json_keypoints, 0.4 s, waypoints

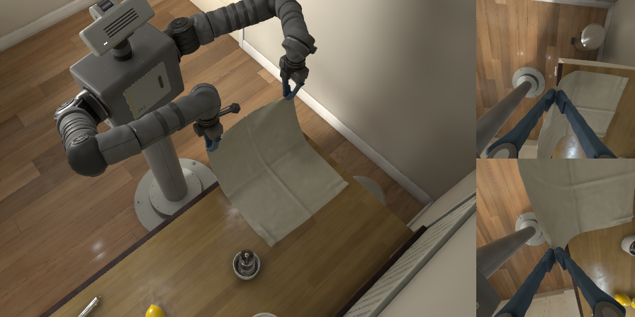R 399 2 225, 0 0 -100, 98 -21 0, 2. L 462 339 225, 0 -1 -100, 98 -21 0, 2. Camera 891 -400 1315, -32 34 -88, 75 66 -1
{"right": {"points": [399.5, 1.7, 345.2, 388.7, 4.6, 225.2, 409.9, -0.1, 225.1]}, "left": {"points": [462.1, 339.8, 345.2, 472.3, 336.9, 225.2, 451.2, 341.5, 225.2]}}

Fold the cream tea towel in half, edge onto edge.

{"right": {"points": [511.4, -14.3, 339.7, 501.3, -11.6, 219.7, 521.1, -15.5, 219.7]}, "left": {"points": [575.0, 324.2, 339.1, 585.7, 322.4, 219.1, 565.1, 326.3, 219.0]}}
